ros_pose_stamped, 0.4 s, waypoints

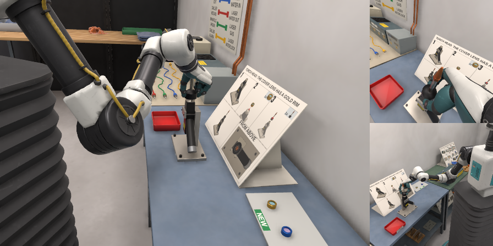R 476 -356 208, 23 29 -93, 78 -63 0, 35, tips 16 22 124, 24 72 125, 6 72 125, -10 40 59, -21 40 54. Base. Camera -329 -638 507, 84 31 -43, 37 -93 6
pose: {position: {x: 0.4757, y: -0.3563, z: 0.2085}, orientation: {x: -0.886, y: -0.423, z: -0.170, w: 0.081}}
gripper: {position: 0.0348}
thumb: {thumb_x: 0.0163, thumb_y: 0.0217, thumb_z: 0.1242}
index: {index_x: 0.0236, index_y: 0.0716, index_z: 0.1251}
middle: {middle_x: 0.0064, middle_y: 0.0715, middle_z: 0.1248}
ring: {ring_x: -0.0100, ring_y: 0.0405, ring_z: 0.0595}
little: {little_x: -0.0213, little_y: 0.0401, little_z: 0.0540}
base: {forward: 0.0000, left: 0.0000, turn_left: 0.000}

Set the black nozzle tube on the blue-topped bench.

pose: {position: {x: 0.4774, y: -0.3569, z: 0.2082}, orientation: {x: -0.685, y: -0.703, z: -0.132, w: 0.139}}
gripper: {position: 0.0202}
thumb: {thumb_x: 0.0163, thumb_y: 0.0387, thumb_z: 0.1202}
index: {index_x: 0.0227, index_y: 0.0632, index_z: 0.1231}
middle: {middle_x: 0.0062, middle_y: 0.0644, middle_z: 0.1229}
ring: {ring_x: -0.0100, ring_y: 0.0416, ring_z: 0.0573}
little: {little_x: -0.0213, little_y: 0.0411, little_z: 0.0524}
